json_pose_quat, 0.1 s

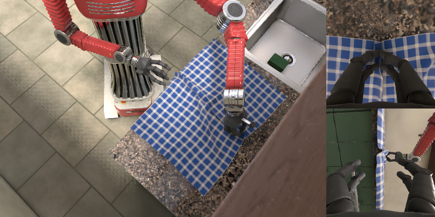R 374 223 908, 54 84 -6, 3 5 100, 84, tips 18 -54 147, 18 47 147, -18 49 147, -18 -48 147. L 675 504 936, 28 24 -93, 64 -77 0, 0, tips 18 2 147, 18 -7 148, -18 -9 148, -18 6 147. Camera 950 166 1990, -35 3 -93, 8 100 0
{"right": {"position": [0.374, 0.223, 0.908], "rotation": [0.196, 0.203, 0.699, 0.657], "gripper": 0.084, "thumb": [0.018, -0.054, 0.147], "index": [0.018, 0.047, 0.147], "middle": [-0.018, 0.049, 0.147], "ring": [-0.018, -0.048, 0.147]}, "left": {"position": [0.675, 0.504, 0.936], "rotation": [0.064, -0.923, -0.336, -0.176], "gripper": 0.000, "thumb": [0.018, 0.002, 0.147], "index": [0.018, -0.007, 0.148], "middle": [-0.018, -0.009, 0.148], "ring": [-0.018, 0.006, 0.147]}}

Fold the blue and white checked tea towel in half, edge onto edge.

{"right": {"position": [0.377, 0.224, 0.907], "rotation": [0.196, 0.203, 0.696, 0.660], "gripper": 0.068, "thumb": [0.018, -0.046, 0.147], "index": [0.018, 0.036, 0.147], "middle": [-0.018, 0.038, 0.147], "ring": [-0.018, -0.037, 0.147]}, "left": {"thumb": [0.018, -0.024, 0.130], "index": [0.018, 0.031, 0.122], "middle": [-0.018, 0.029, 0.123], "ring": [-0.018, -0.030, 0.122]}}
